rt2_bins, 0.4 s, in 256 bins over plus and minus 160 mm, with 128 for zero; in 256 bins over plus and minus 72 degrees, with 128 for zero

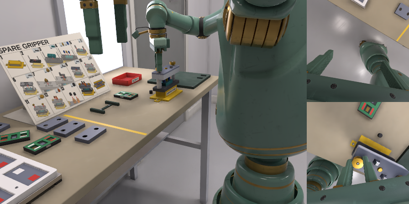R 400 -250 127, 0 0 -100, 42 -91 0, 23. L 338 334 323, 0 0 -100, 0 -100 0, 110. Base. Camera 118 826 400, 26 -90 -35, -96 -26 -4

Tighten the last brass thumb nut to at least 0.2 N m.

0 128 128 128 128 128 134 172 128 128 128 128 128 128 0 128 128 128
